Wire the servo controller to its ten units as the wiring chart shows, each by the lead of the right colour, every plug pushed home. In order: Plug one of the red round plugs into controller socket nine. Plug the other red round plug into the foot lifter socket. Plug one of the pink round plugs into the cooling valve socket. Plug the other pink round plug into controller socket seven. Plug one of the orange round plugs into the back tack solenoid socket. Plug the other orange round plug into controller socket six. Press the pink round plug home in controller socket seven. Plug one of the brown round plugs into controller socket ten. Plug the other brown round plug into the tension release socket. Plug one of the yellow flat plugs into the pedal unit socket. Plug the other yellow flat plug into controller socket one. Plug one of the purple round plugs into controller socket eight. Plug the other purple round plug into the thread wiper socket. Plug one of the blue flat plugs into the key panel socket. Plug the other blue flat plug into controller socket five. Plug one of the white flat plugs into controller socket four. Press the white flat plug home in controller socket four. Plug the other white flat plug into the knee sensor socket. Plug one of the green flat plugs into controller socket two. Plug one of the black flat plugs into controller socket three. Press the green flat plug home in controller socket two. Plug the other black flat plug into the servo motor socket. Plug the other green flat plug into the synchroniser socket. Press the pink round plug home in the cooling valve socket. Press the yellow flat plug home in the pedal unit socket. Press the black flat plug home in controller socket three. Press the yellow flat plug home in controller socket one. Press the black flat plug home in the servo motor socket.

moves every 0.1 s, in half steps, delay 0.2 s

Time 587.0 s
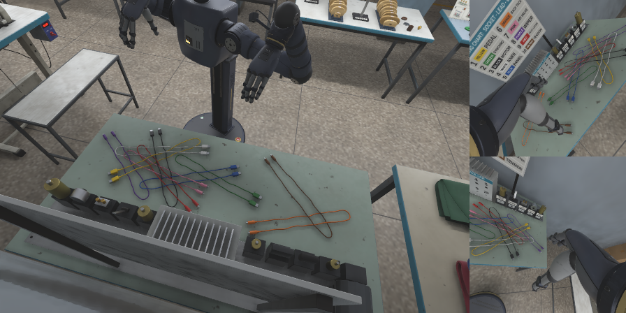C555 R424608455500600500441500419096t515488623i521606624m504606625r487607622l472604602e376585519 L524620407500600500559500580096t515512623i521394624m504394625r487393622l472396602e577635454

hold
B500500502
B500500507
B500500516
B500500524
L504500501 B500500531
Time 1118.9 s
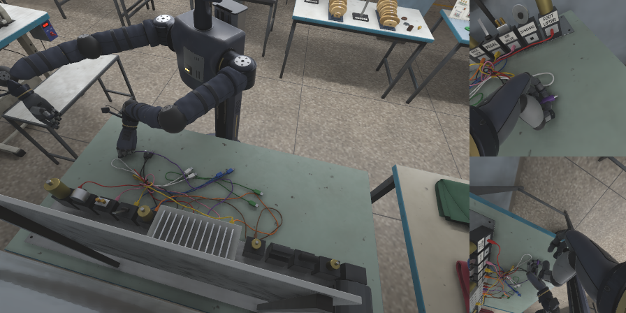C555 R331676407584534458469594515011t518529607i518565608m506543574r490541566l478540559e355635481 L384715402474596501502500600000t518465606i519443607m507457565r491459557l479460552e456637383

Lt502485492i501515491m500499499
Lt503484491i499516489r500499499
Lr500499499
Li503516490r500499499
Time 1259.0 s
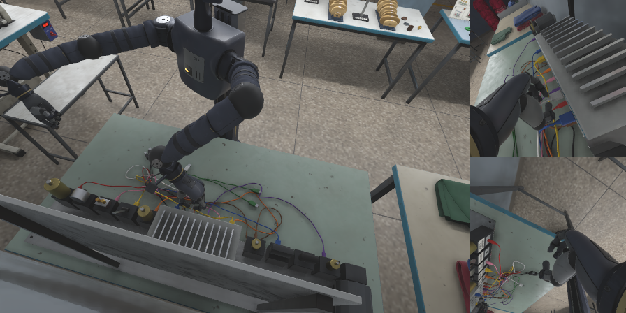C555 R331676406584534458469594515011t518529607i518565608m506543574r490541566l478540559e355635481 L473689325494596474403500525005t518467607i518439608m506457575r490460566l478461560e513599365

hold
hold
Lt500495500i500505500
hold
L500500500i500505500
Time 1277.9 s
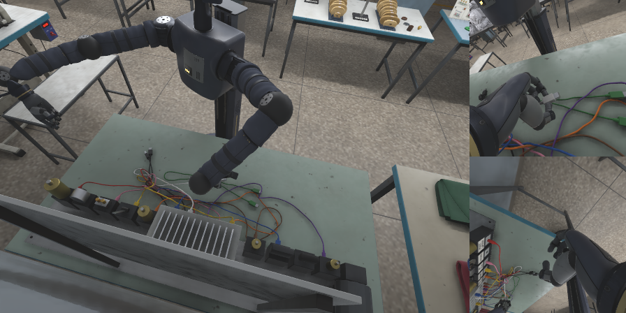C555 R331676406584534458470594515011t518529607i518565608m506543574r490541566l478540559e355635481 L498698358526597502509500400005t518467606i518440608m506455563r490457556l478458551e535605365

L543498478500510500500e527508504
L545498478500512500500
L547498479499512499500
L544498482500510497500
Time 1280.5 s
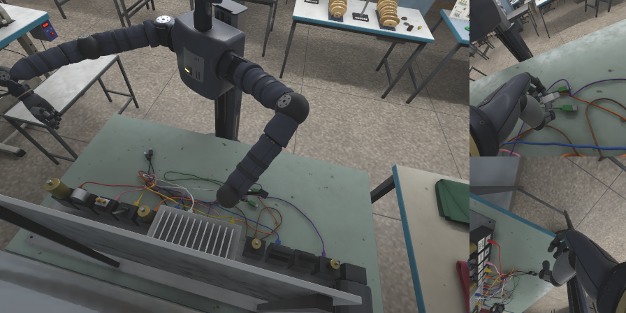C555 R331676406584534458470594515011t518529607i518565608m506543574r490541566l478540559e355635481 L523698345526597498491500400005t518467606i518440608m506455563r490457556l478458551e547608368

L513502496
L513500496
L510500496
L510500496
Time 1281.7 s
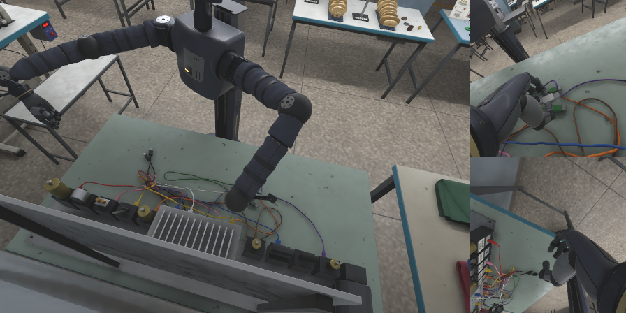C555 R331676406584534458469594515011t518529607i518565608m506543574r490541566l478540559e355635481 L530698342526597497489500401005t518467606i518440608m506455563r490457556l478458551e550609369

L511500494
L511500494
L511500494500502500500i504519487
L511500494
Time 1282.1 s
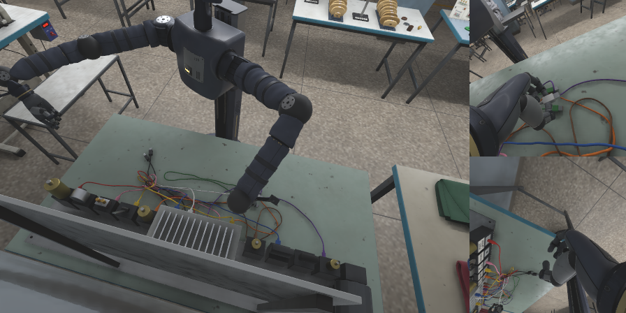C555 R331676406584534458470594515011t518529607i518565608m506543574r490541566l478540559e355635481 L532699341526597497488500401005t518467606i518440608m506455563r490457556l478458551e550609369

L511500494
L511498494
L511498494500502500500
L510500496
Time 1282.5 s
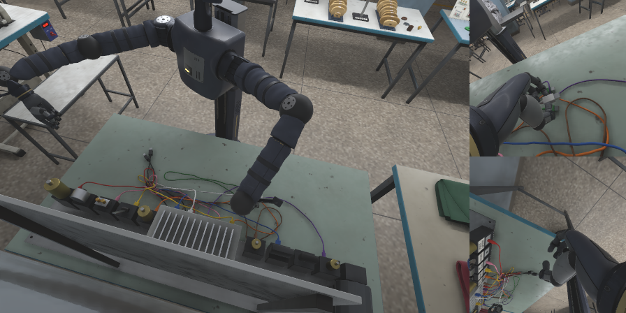C555 R331676406584534458469594515011t518529607i518565608m506543574r490541566l478540559e355635481 L534699340526597497487500401005t518467606i519440608m506455563r490457556l478458551e551610369

L510500496
L511500497
L511500497
L510500496500502500500
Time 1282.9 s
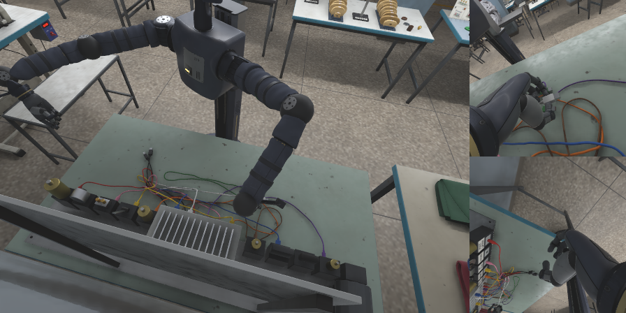C555 R331676406584534458470594515011t518529607i518565608m506543574r490541566l478540559e355635481 L536699338526597497486500401005t518467606i519440608m506455563r490457556l478458551e552610370

L511500494
L511500494e508508503
L511500494
L511500494
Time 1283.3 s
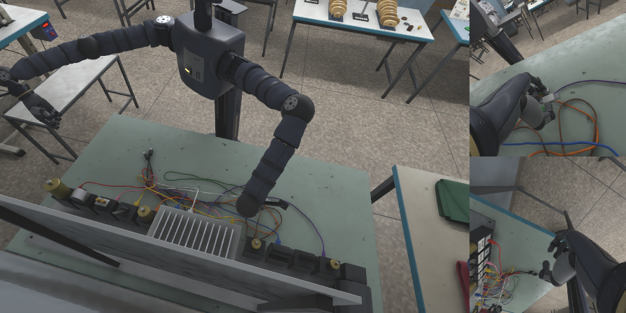C555 R331676406584534458470594515011t518529607i518565608m506543574r490541566l478540559e355635481 L539699338526597496485500401005t518467606i519440608m506455563r490457556l478458551e553611370

L511500494500502500500
L510500496
L510500496
L511500494
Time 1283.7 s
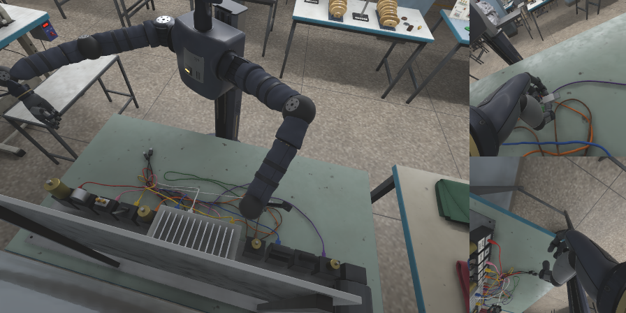C555 R331676406584534458469594515011t518529607i518565608m506543574r490541566l478540559e355635481 L541699336525597496485500401005t517467606i519440608m506455563r490457556l478458551e554611370

L513500493500502500500
L511500494
L513500496
L513500496
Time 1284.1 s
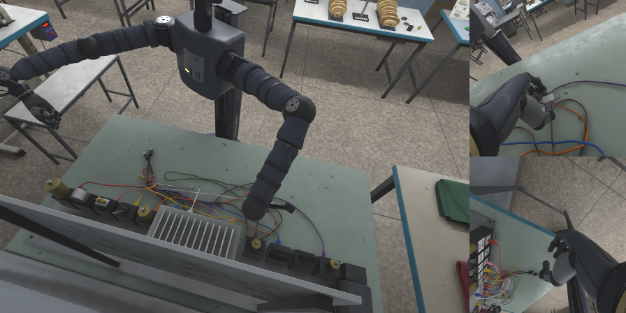C555 R331676406584534458469594515011t518529607i518565608m506543574r490541566l478540559e355635481 L543699335525597496484500401005t517467606i519440608m506455563r490457556l478458551e554612370

L511500494
L511500494500502500500
L510500496
L510500496
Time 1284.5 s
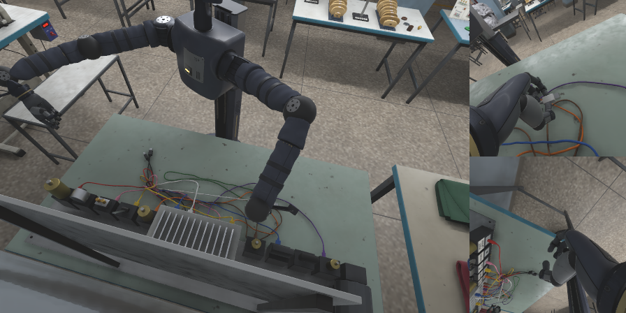C555 R331676406584534458470594515011t518529607i518565608m506543574r490541566l478540559e355635481 L546699334525597496483500401005t517467606i519440608m506455563r490457556l478458551e554612370

L511500494
L511500494499502499500
L511500494
L510500493
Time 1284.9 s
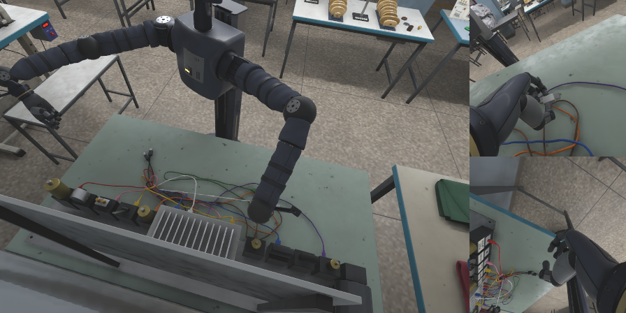C555 R331676406584534458470594515011t518529607i518565608m506543574r490541566l478540559e355635481 L548699333525597496483500402005t517467606i519440608m506455563r490457556l478458551e555613370

L511502494
L511500494
L511500494501502501500
L511500494
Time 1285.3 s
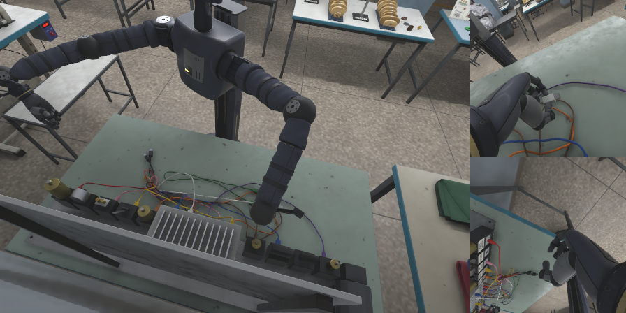C555 R331676406584534458470594515011t518529607i518565608m506543574r490541566l478540559e355635481 L550699332526596495482500402005t517467606i519440608m506455563r490457556l478458551e555613370

L513502496
L513502496
L514500494
L511500494499502501500t503482490
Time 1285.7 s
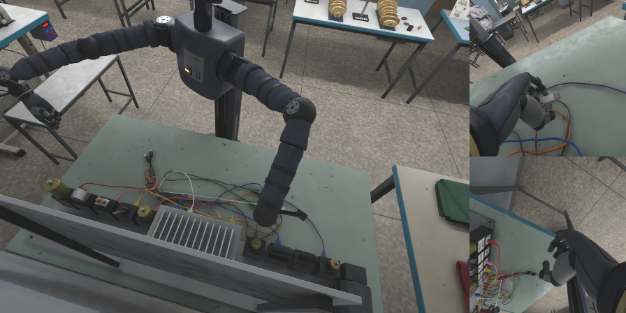C555 R331676406584534458470594515011t518529607i518565608m506543574r490541566l478540559e355635481 L552699331525597496481500402005t517467606i519440608m506455563r490457556l478458551e555614370

L513500496
L513500496
L513500496
L510500496500502500500
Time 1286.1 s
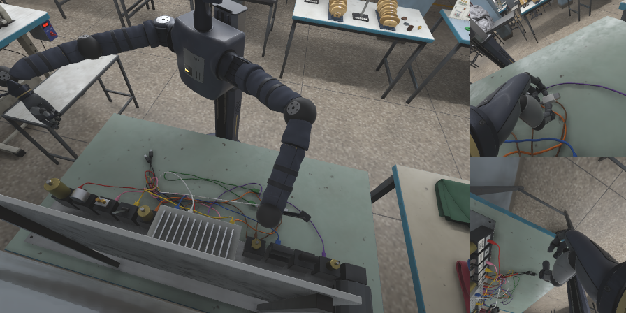C555 R331676406584534458470594515011t518529607i518565608m506543574r490541566l478540559e355635481 L555699329525597495480500402005t517467606i519440608m506455563r490457556l478458551e555614371

L510500496
L510500496
L510502496
L510502496
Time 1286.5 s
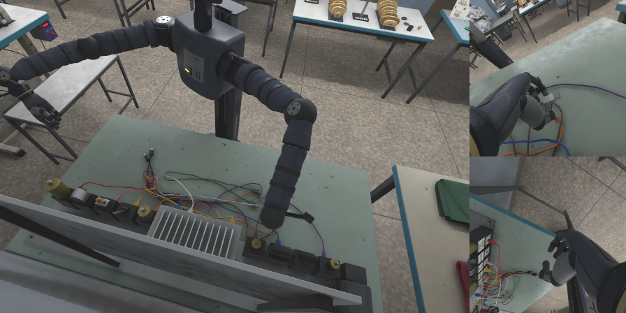C555 R331676406584534458470594515011t518529607i518565608m506543574r490541566l478540559e355635481 L557699328525597495480500402005t518467606i519440608m506455563r490457556l478458551e556614371

L511500494500502500500
L511500494
L510500496
L510500496
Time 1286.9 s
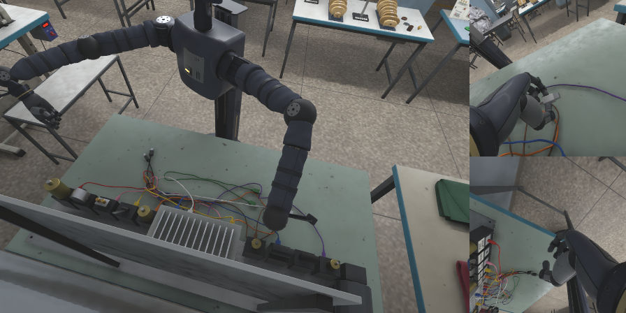C555 R331676406584534458469594515011t518529607i518565608m506543574r490541566l478540559e355635481 L559700327525597494479500402005t518467606i519440608m506455563r490457556l478458551e555615370

L510502496
L510502496499502499500
L510500493
L510500493
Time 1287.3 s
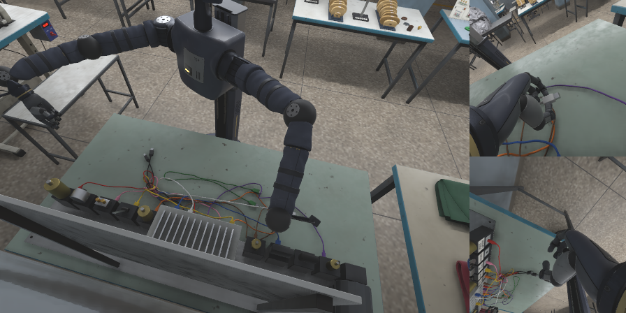C555 R331676406584534458469594515011t518529607i518565608m506543574r490541566l478540559e355635481 L561700326525597494479500402005t518467606i519440608m506455563r490457556l478458551e555615370

L510500496
L510500496
L511500494
L511500494500502500500
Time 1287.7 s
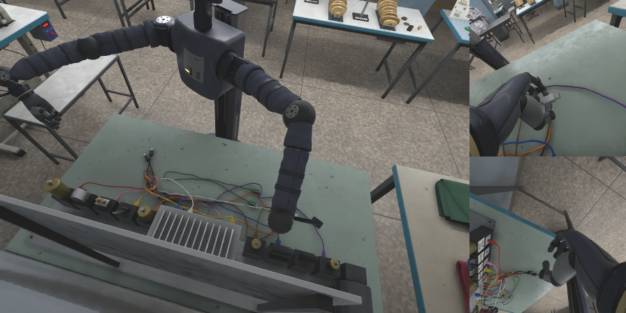C555 R331676406584534458470594515011t518529607i518565608m506543574r490541566l478540559e355635481 L563700325525597494478499402005t518467606i519440608m506455563r490457556l478458551e555616370

L511500494
L513502496
L513502496
L510500496500502500500
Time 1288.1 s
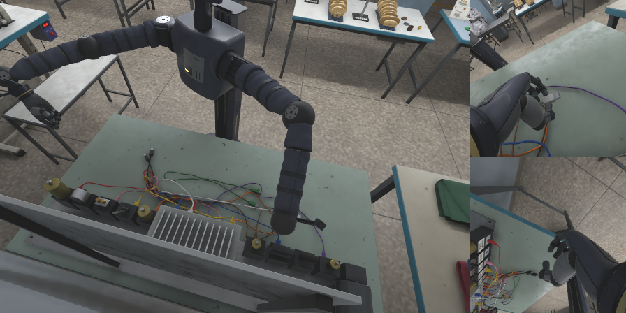C555 R331676406584534458470594515011t518529607i518565608m506543574r490541566l478540559e355635481 L566700324525597494477499403005t518467606i519440608m506455563r490457556l478458551e555616369

L510500496
L511502494
L513502496
L511500494
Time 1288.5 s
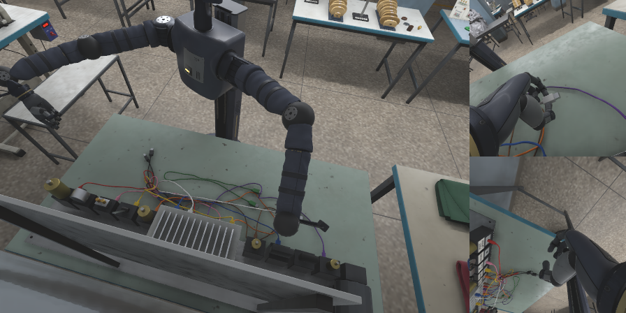C555 R331676406584534458470594515011t518529607i518565608m506543574r490541566l478540559e355635481 L568700323525597493476499403005t518467606i519440608m506455563r490457556l478458551e554617369

L511500497
L510500496500502500500
L513500496
L511500494
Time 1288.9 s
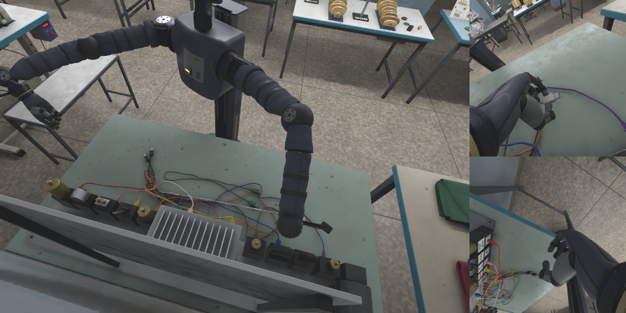C555 R331676406584534458470594515011t518529607i518565608m506543574r490541566l478540559e355635481 L570701322525597493476500403005t518467606i519440608m506455563r490457556l478458551e554618369

L511500494
L511500494t504482490
L511500494500502500500
L511500494
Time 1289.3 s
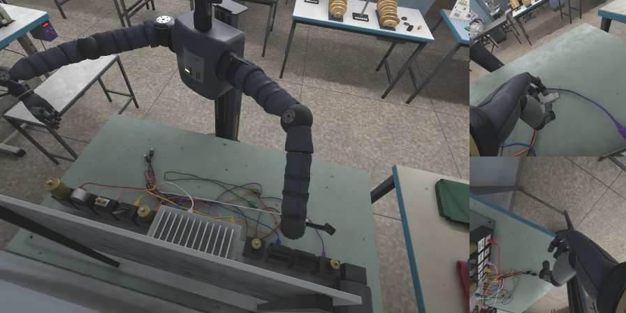C555 R331676406584534458470594515011t518529607i518565608m506543574r490541566l478540559e355635481 L572701321525597493475500403005t518467606i519440608m506455563r490457556l478458551e553619368

L513500496
L511500497
L511500494500502500500
L511502494
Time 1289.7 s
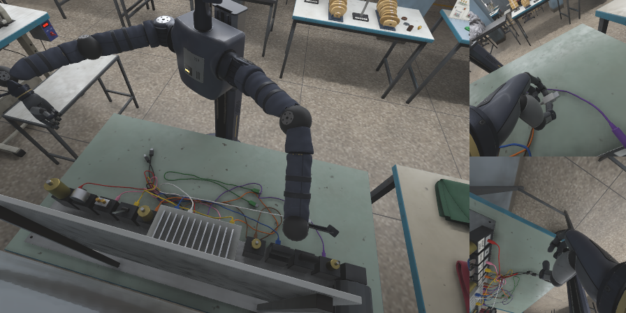C555 R331676406584534458470594515011t518529607i518565608m506543574r490541566l478540559e355635481 L574701320525597493474500403005t519468607i519440608m506455563r490457556l478458551e553620368

L511502494
L511500494
L510500496
L511500494
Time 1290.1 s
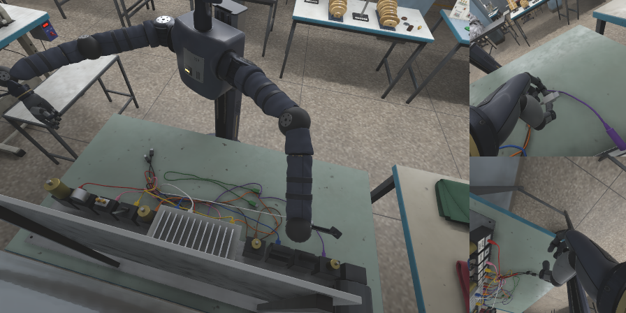C555 R331676406584534458470594515011t518529607i518565608m506543574r490541566l478540559e355635481 L577701318525597493474500404005t519468607i519440608m506455563r490457556l478458551e552621367

L511502494500502500500
L513502496
L511504497e482500490
L513500496e463490486
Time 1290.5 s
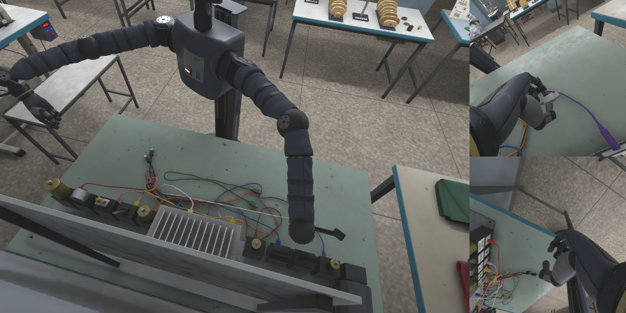C555 R331676406584534458470594515011t518529607i518565608m506543574r490541566l478540559e355635481 L579701317525597493473500404005t519468607i519440608m506455563r490457556l478458551e551622367

L509496494e469490489
Le487494496
L503500500
hold
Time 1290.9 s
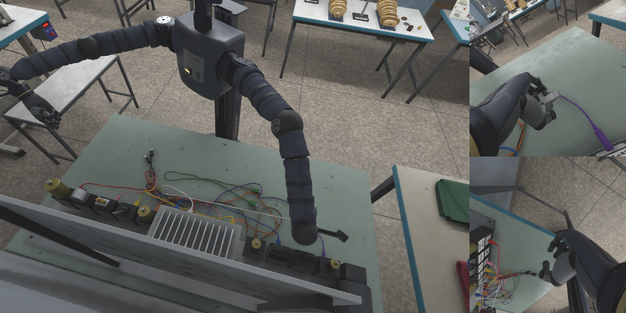C555 R331676406584534458470594515011t518529607i518565608m506543574r490541566l478540559e355635481 L580701316525597493473500404005t519468607i519440608m506455563r490457556l478458551e546621365

hold
L503500500500504500500
L507500499500508500500
L511500497500512500500
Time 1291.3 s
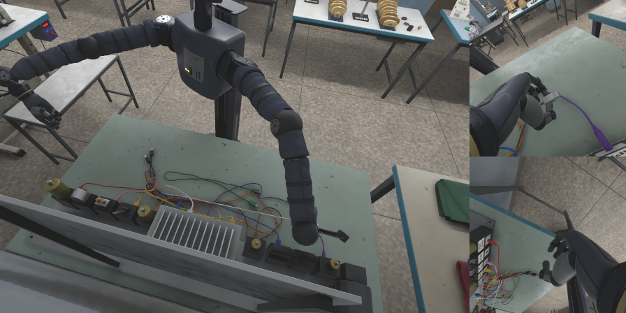C555 R331676406584534458470594515011t518529607i518565608m506543574r490541566l478540559e355635481 L581701316525597492472500404005t519468607i519440608m506455563r490457556l478458551e546620365

L516500496500516500500
L518502496500522500500
L520502494500526500500
L517504494500528500500
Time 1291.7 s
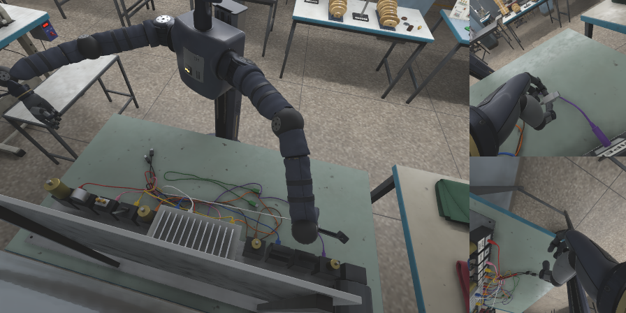C555 R331676406584534458470594515011t518529607i518565608m506543574r490541566l478540559e355635481 L583701315524597490463500407005t519468607i519440608m506455563r490457556l478458551e547618366

L511504494500528500500
L506504494500528500500
L503502494500528500500
L499502496500528500500
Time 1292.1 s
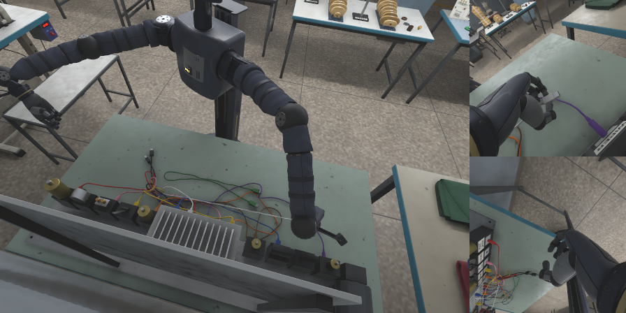C555 R331676406584534458470594515011t518529607i518565608m506543574r490541566l478540559e355635481 L586702314521597485444500417005t519468607i519440608m506455563r490457556l478458551e550615367

L494504494500528500500t501481489i503518488
L492504494500528500500
L492502494500528500500
L492502497500528500500
